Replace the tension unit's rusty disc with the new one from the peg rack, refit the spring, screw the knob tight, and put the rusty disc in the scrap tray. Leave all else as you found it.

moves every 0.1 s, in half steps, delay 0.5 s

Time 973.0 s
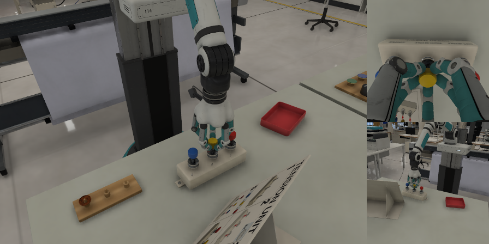C537 R514629395499600500590500455022t500480646i519494646m511515646r489515646l482494646e489497466

R499498502500606500500
R499498502500604500500
R499498502500604500500
R499498502498606499500
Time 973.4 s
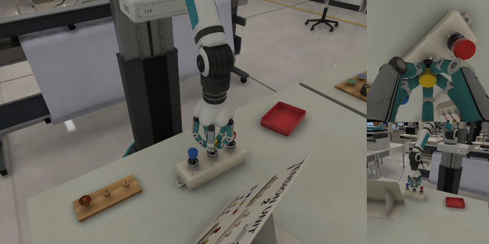C537 R514629395500600500532500405022t500480646i519494646m511515646r489515646l482494646e489497466

R499498502498606499500
R499498502500604500500
R499498502500604500500
R499498502500604500500
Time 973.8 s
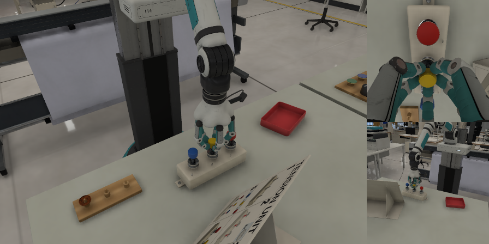C537 R514629395499600501455500411022t500481646i518494646m511515646r489515646l482494646e489497466

R499496502500606500500
R499496502500606500500
R499498502498604499500
R499498502498604499500
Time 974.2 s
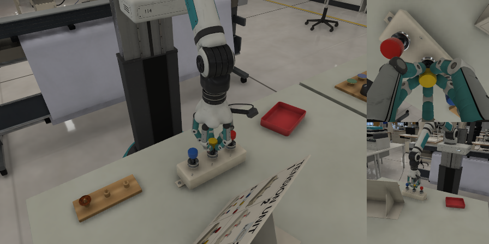C537 R514629395500600501405500470022t500481646i518494646m511515646r489515646l482494646e489497465

R499496502500592500500
R499496502500552500500
R499496502500516500500r507488493l513503493
Ri488504494m491489492r506489494l512503494
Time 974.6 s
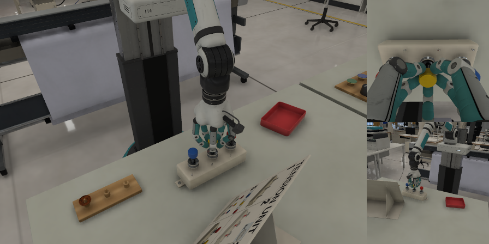C537 R514629395500600501412500547022t500481646i519494646m511515646r489515646l482494646e489497465

hold
Rt500506497i492502496m494492495r504493496l508502496
Rt500501499i498501499m499498499r501498499l502501499
R499498502500498500500t500499500i501500500m500501500r500501500l499500500
